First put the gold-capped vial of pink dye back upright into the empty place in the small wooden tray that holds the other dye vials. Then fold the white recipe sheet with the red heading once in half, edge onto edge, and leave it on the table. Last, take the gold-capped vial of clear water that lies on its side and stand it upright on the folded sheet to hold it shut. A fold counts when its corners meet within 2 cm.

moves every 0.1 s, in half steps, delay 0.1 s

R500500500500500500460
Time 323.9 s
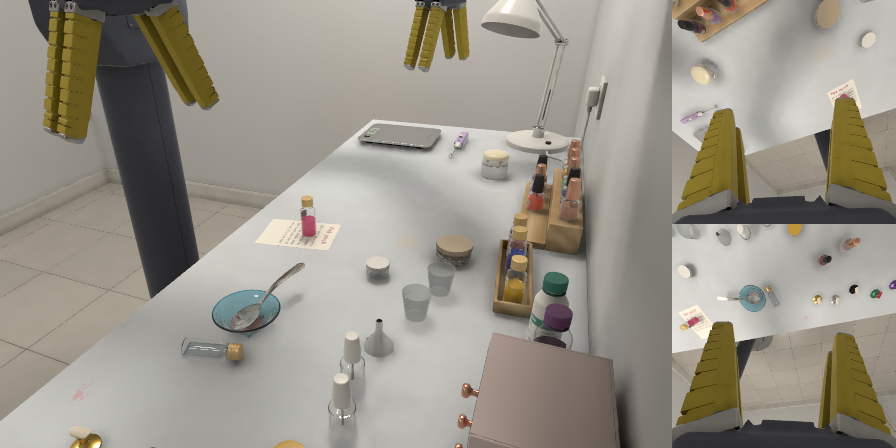C529 R454532366500600500435500424110e480490446 L548543487500600500435500424110e521496567

R503508511499494496460
R509520531496484490460
R517532554493472484500
R525544572491462480500
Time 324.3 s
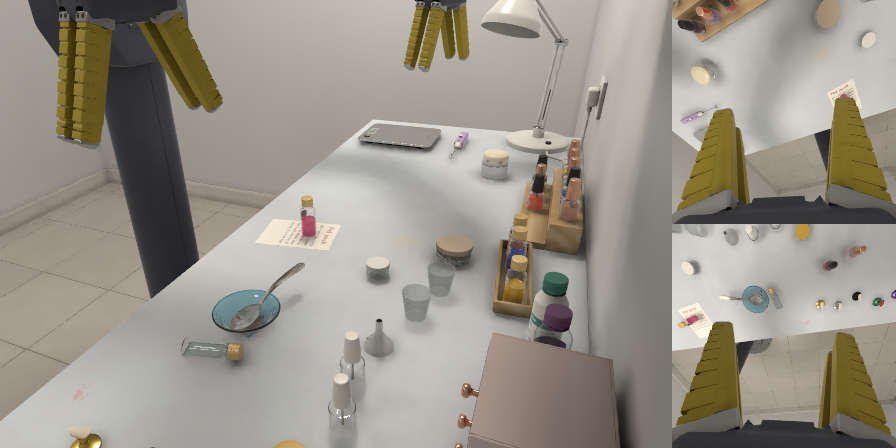C529 R455535370505600498441501419109e481491450 L548543487500600500435500424110e521496567

R527552583489458477460
R526554588489456475461
R527554589491454475500
R527554589494454475500
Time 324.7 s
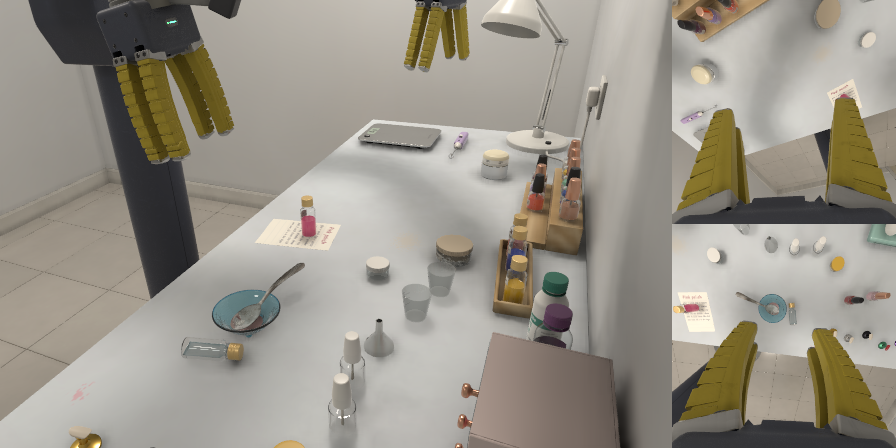C529 R462547390526596494473502404056e484496471 L548543487500600500435500424110e521496567

R527554589496454473500
R526554590500454472500e502466533
R527554589503454472500e500448514
R527552589504454473500e500458503
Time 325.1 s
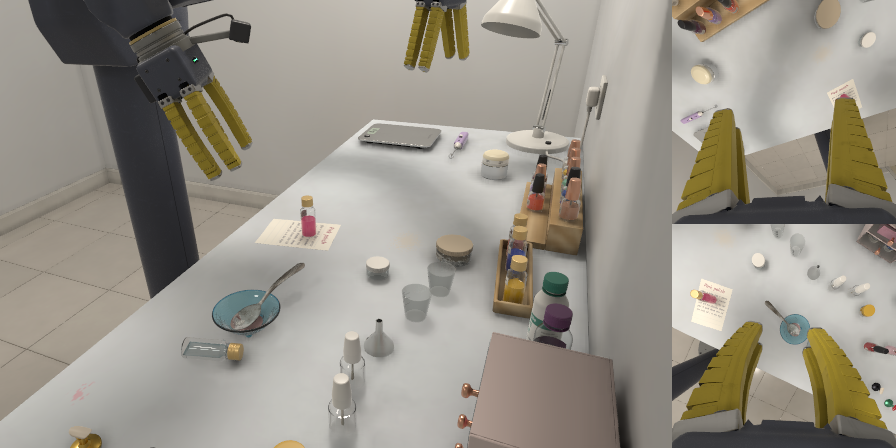C529 R467557407544590503503502400056e484494478 L548543487500600500435500424110e521496567

R526552590505454475500e500478494
R526552590507454473500e500468475
R526554590510452473500e497464458
R526552590514452474500e498478453
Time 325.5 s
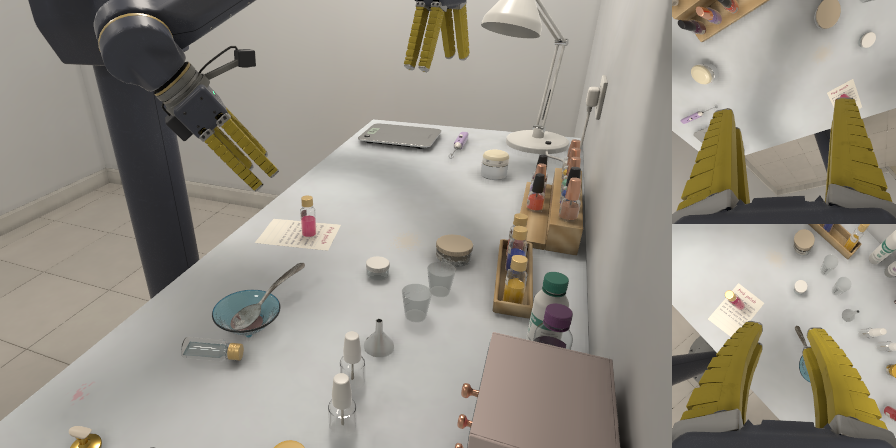C529 R472569426556580522536501407056e484487478 L548543487500600500435500424110e521496567

R526552590517452477500e498498456
R526552590518454479500
R523552588520454480500
R522550586520456480500
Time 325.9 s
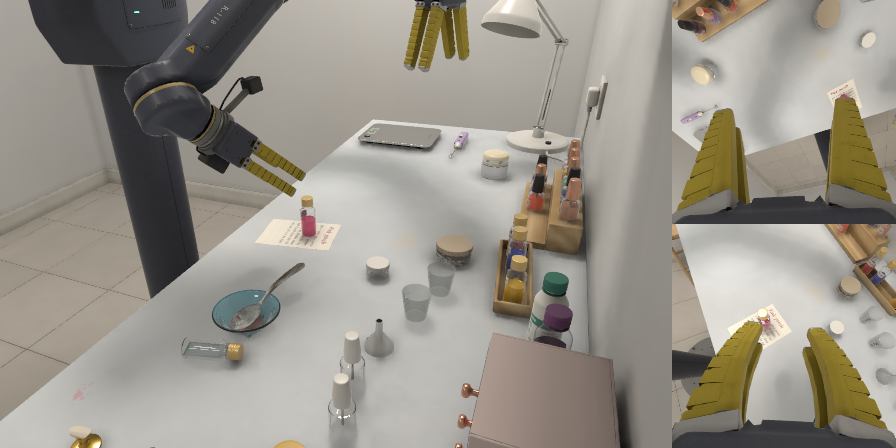C529 R478580445557566550565502424056e484486470 L548543487500600500435500424110e521496568

R519542569517462483500e500536489
R513530549511472489500
R506518528507484493500
R503508511503494497500
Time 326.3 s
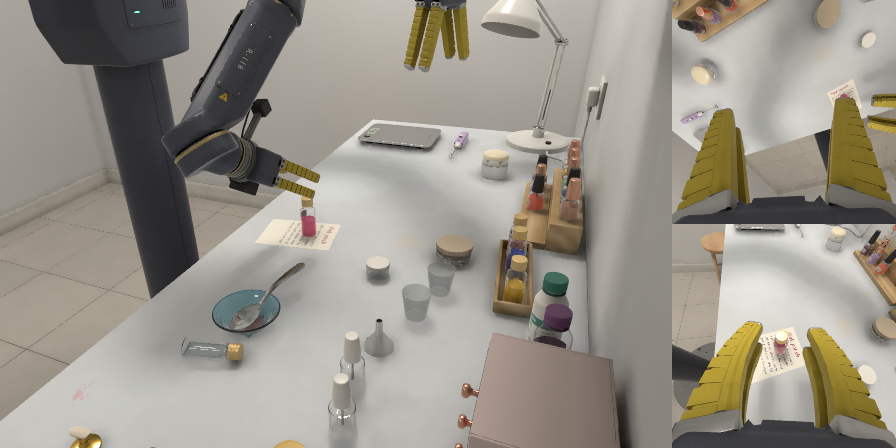C529 R482588459549554569582500442056e484493468 L548543487500600500435500424110e521496567

hold
hold
R500502500
R506512508
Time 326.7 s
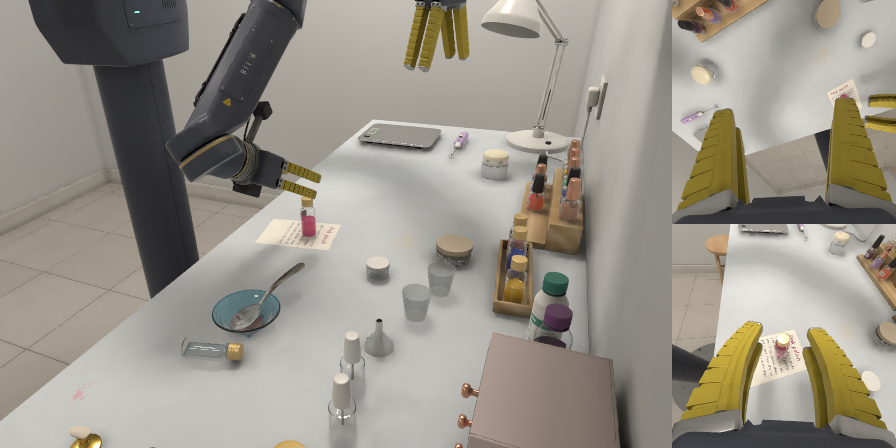C529 R482588460548553570582500443056e484493467 L548543487500600500435500424110e521496567

R513526518
R519536527
R521540530
R519534527
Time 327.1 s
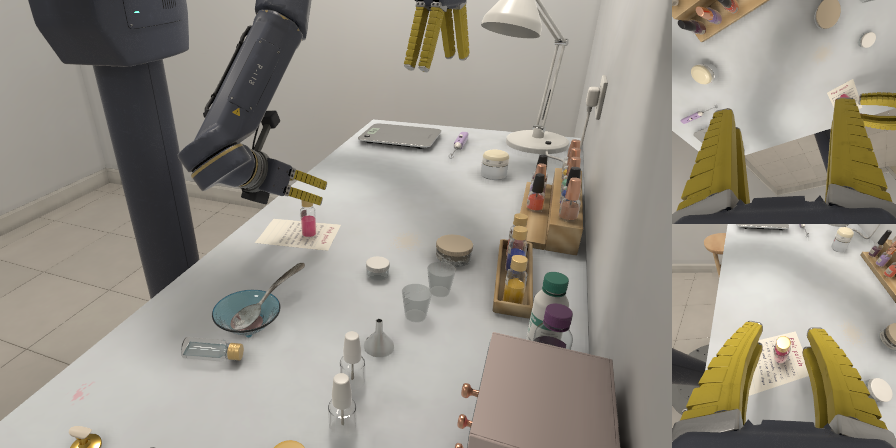C529 R485594464548553570583500444056e484498472 L548543487500600500435500424110e521496567

R513526518
R509514508
hold
R500500500
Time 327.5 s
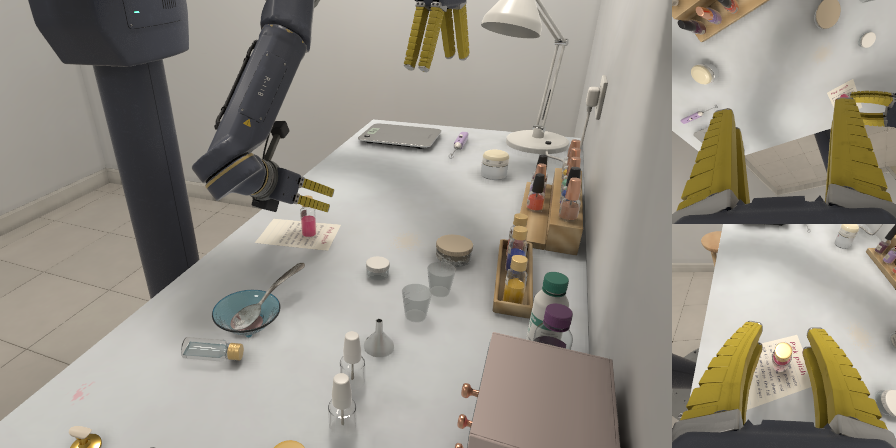C529 R487599467548553570582500443056e484503477 L548543487500600500435500424110e521496567

R497500500500500500460
R499500501500500500460
R500500500500500500460
R500500500500500500460
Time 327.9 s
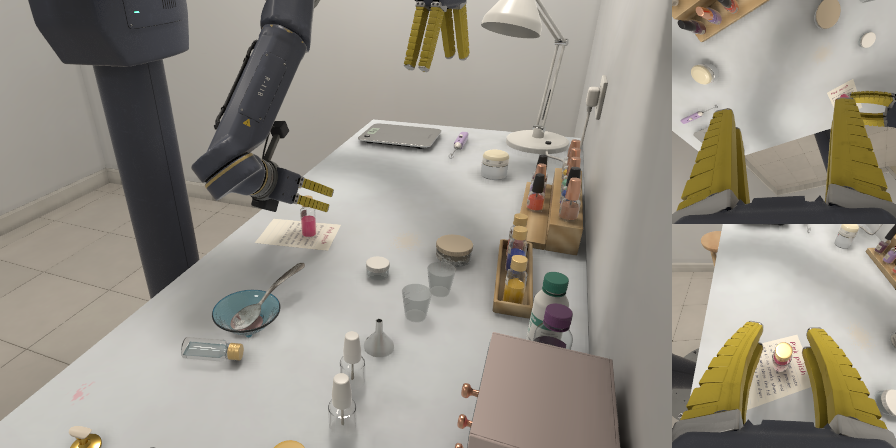C529 R487599467548553570582500443050e484503477 L548543487500600500435500424110e521496568

R500500500500500500465
R500500500
hold
hold
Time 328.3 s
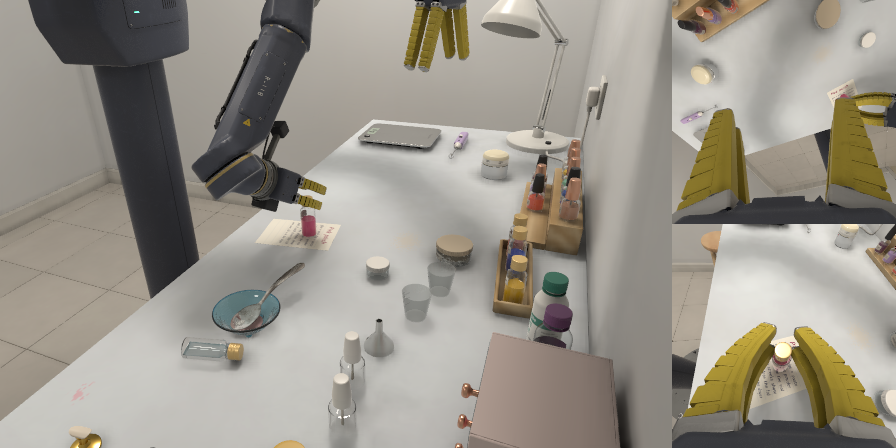C529 R487599467548553570582500443021e484503477 L548543487500600500435500424110e521496568

hold
hold
R500478500
R500452500
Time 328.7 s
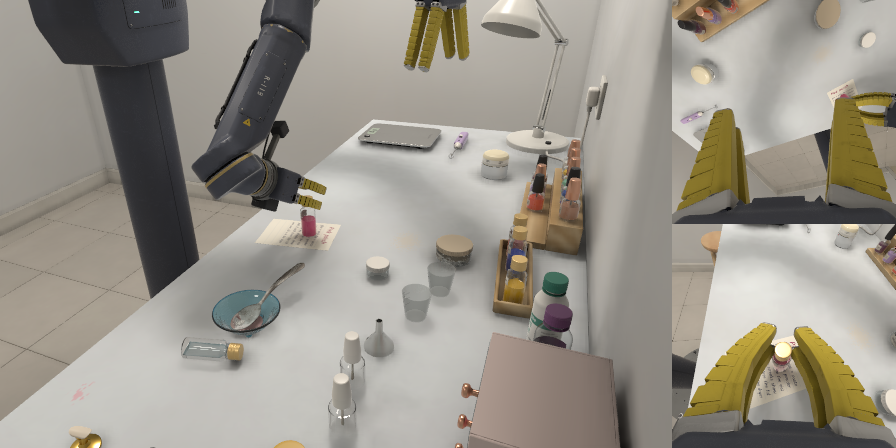C529 R487598467548553570582500443020e484503477 L548543487500600500435500424110e521496567

R504426499
R508412497500502500500
R531414483500512500500
R554428469501520499500e499442513
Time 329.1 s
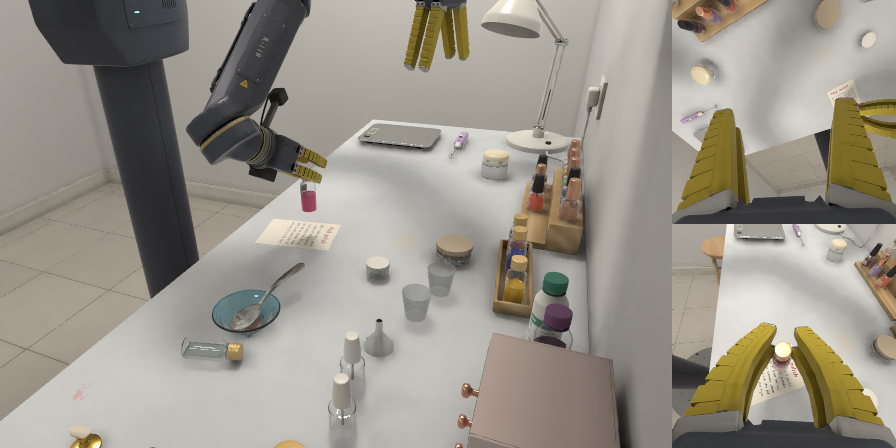C529 R488583466550554568581500441020e484491479 L548543487500600500435500424110e521496567

R575458456501528499500e497464503
R586484450501534499500e499480499
R592498447500538500500e500490500
R593500446500540500500e499492504
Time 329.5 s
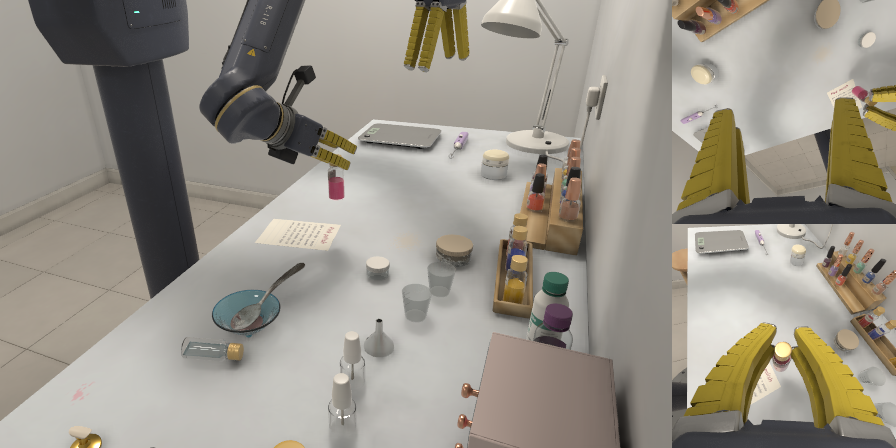C529 R504575457563553557567500426020e484482481 L548543487500600500435500424110e521496567

R592500444499540499500e500492506
R592500444499540499500e499492507
R592500444497540500500e499494507
R592500444499540501500e500494508
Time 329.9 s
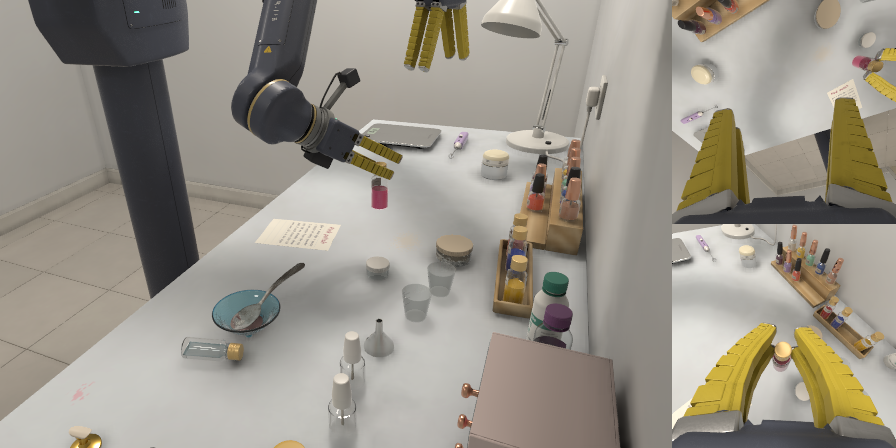C529 R524575445576553539545500411020e484480481 L548543487500600500435500424110e521496567

R590500446499540501500e499498507
R590502446499540499500e500500506
R590502446499540499500e500504506
R590502446499540501500e500508506
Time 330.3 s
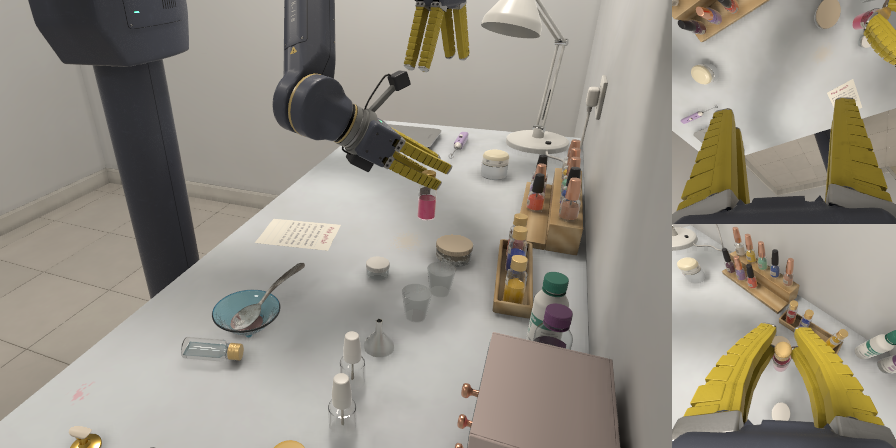C529 R543575434583553517520500402020e484480481 L548543487500600500435500424110e521496567

R590500446499540501500e500510503
R589500447499540501500e500514497
R580502450500536500500e501516493
R572502456499532499500e501520487
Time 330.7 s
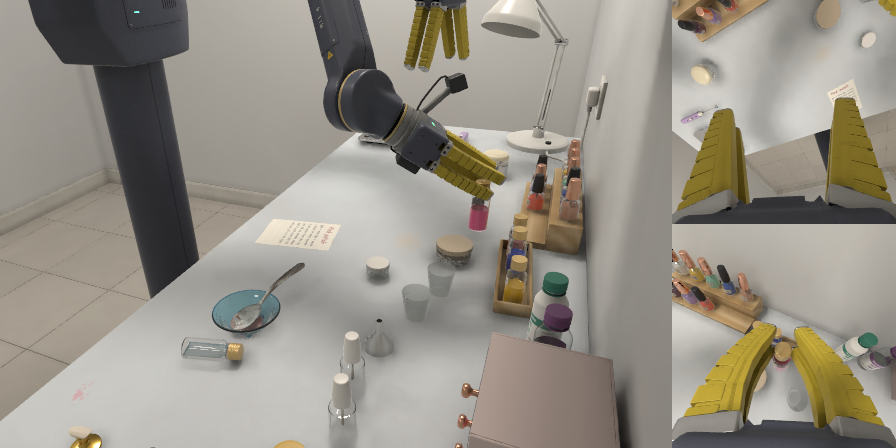C529 R564575421584553492490501400020e484483479 L548543487500600500435500424110e521496567

R559502463499528499500e501520490
R545502471499522501500e501524499
R524502484499512501500
hold
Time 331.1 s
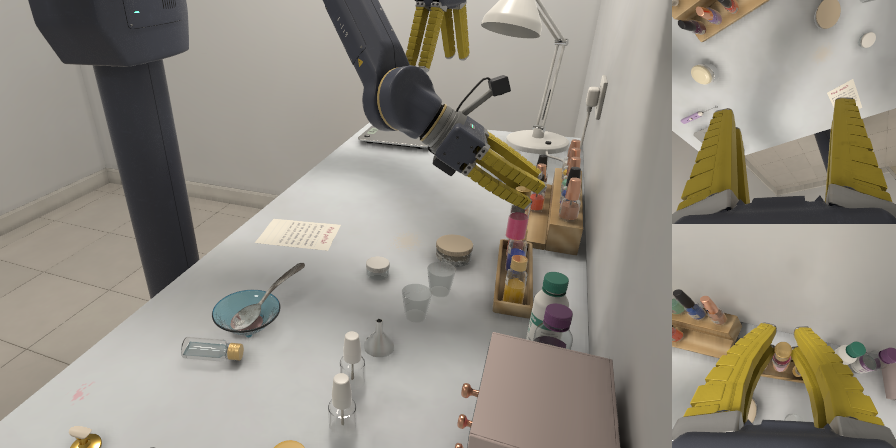C529 R573575415582553480476500403020e484486477 L548543487500600500435500424110e521496567

R500500500
hold
R500506500
R500526500
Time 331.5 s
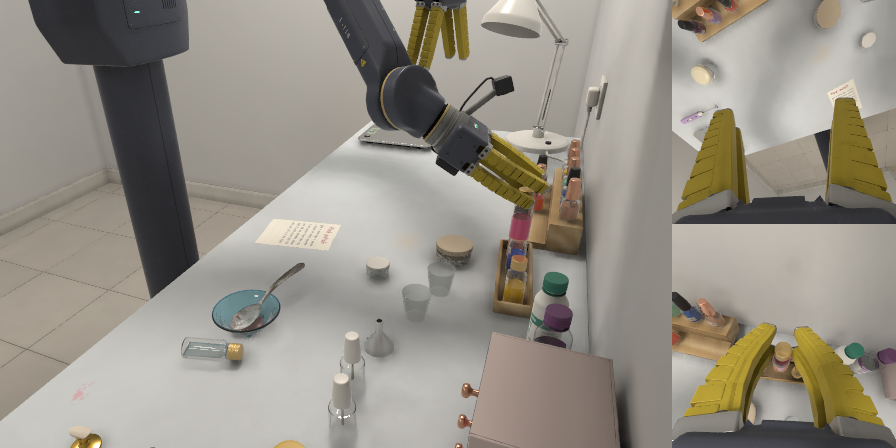C529 R574575415582553479475500403020e484487478 L548543487500600500435500424110e521496567

R501548499
R503564497
R503570497
R500566497
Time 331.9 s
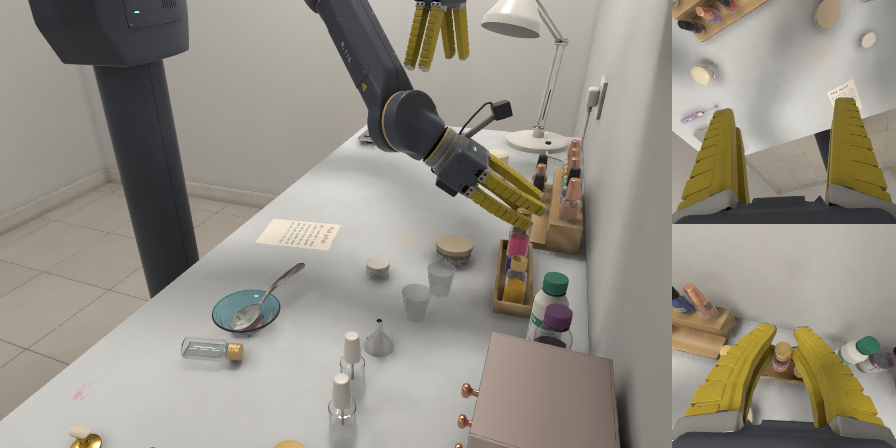C529 R574587415582553479475500403020e484498475 L548543487500600500435500424110e521496567

R500556497e493562501
R500540500
R500526503
R500512500
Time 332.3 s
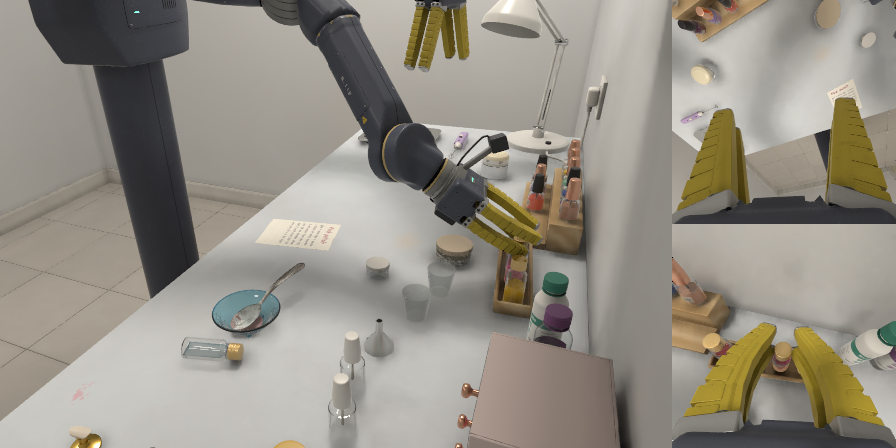C529 R574596415582553479475500403020e483507475 L548543487500600500435500424110e521496568

R499504499
hold
hold
hold
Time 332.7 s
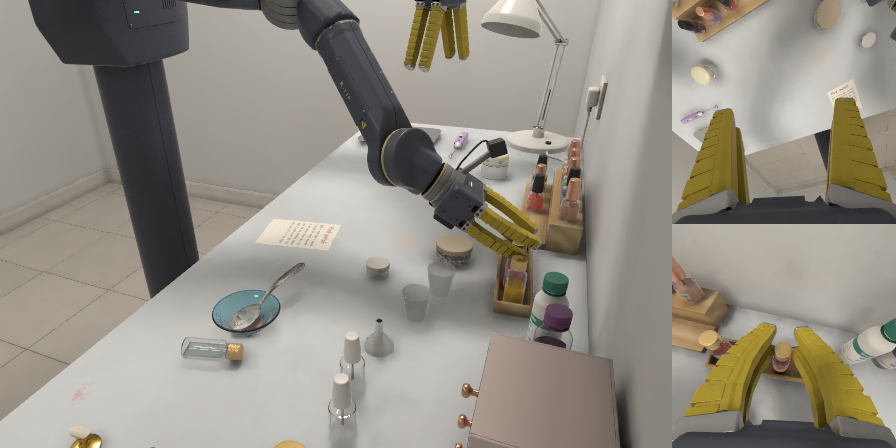C529 R574597414582553479475500403020e483508475 L548543487500600500435500424110e521496568

R501500501500500500510
R501500501500500500508
hold
hold
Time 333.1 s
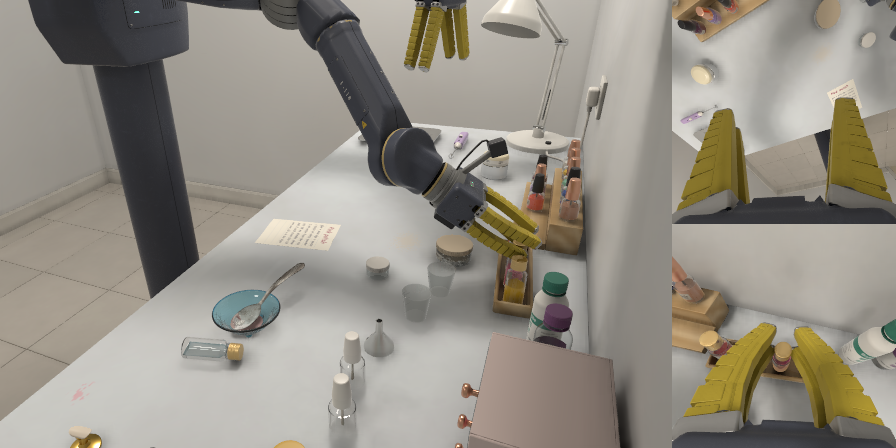C529 R574597415582553479475500403025e483508475 L548543487500600500435500424110e521496567

hold
hold
hold
hold
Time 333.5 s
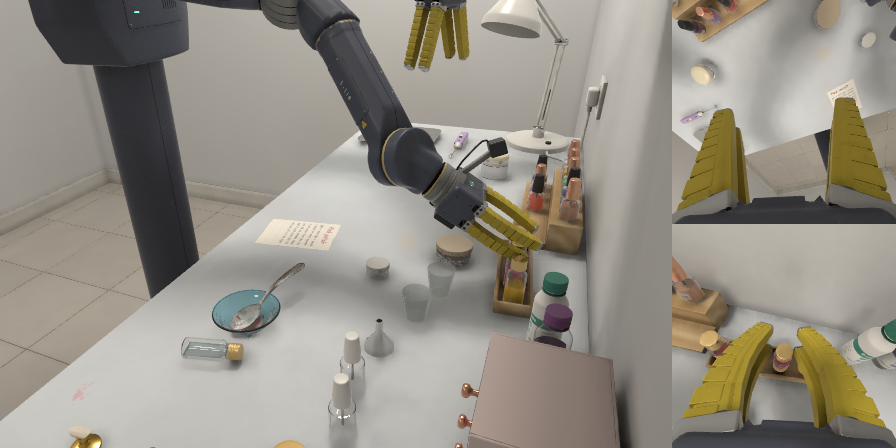C529 R574597415582553479475500403030e483508475 L548543487500600500435500424110e521496567

R497476500
R492452500500500500511
R473436496501500504500
R452440489501500510500
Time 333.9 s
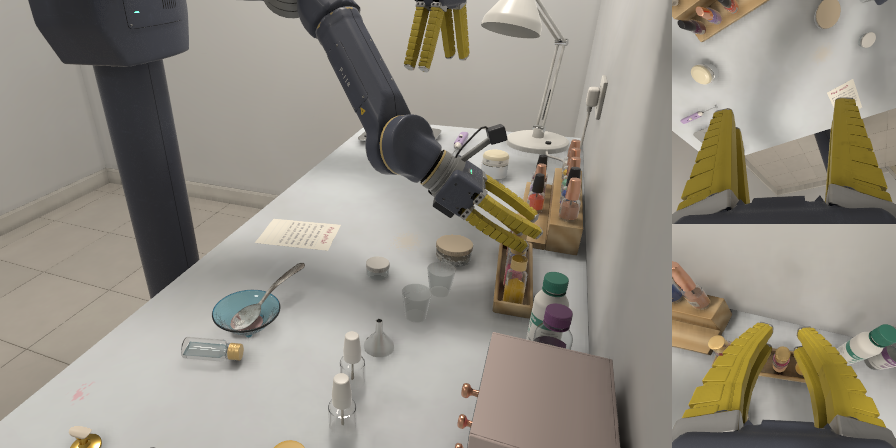C529 R573591415582553479475500403030e484504477 L548543487500600500435500424110e521496567

R426462481503498517500
R406490475506498523500e501436487
R397506468507498524500e500446475
R397508468506498525500e498452470 L497502500500502500460
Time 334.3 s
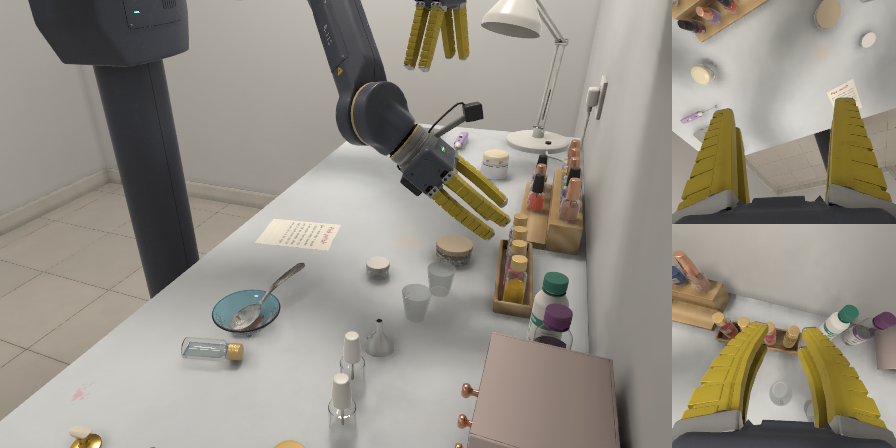C529 R554584410574565481476499403042e484487478 L548543487500600500435500424110e521496567

R395510470506498525500e497458469 L484516499500508500460
R394508471506498525500e497460466 L469534500500516500460
R392510470506498525500e496464462 L450552499500526500500
R395508470506496525500e493466459 L439564499500534500500
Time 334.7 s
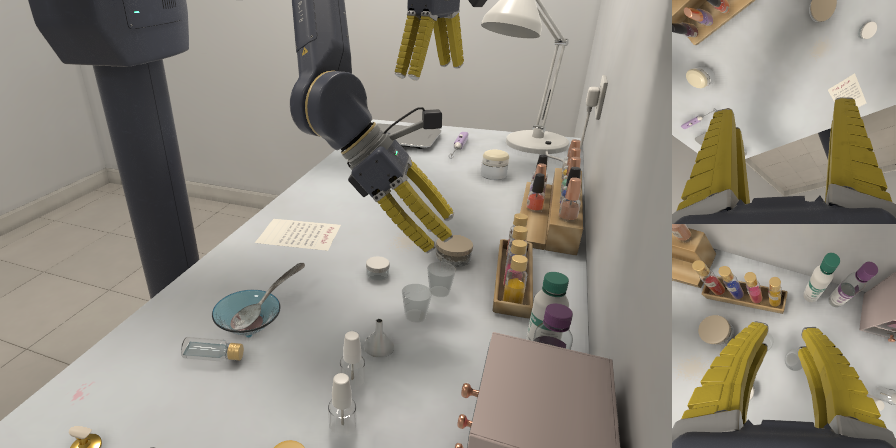C529 R535586404563576484477499403042e484481474 L544547487500600500429500430107e521499569

R394508468506496525500e493470456 L432572498500538500460
R394508468506498525500e491472455 L429574498501538501460
R392508470506498525500e491476455 L428576496501538501467
R392508470506498525500e490478453 L426576495500538500500
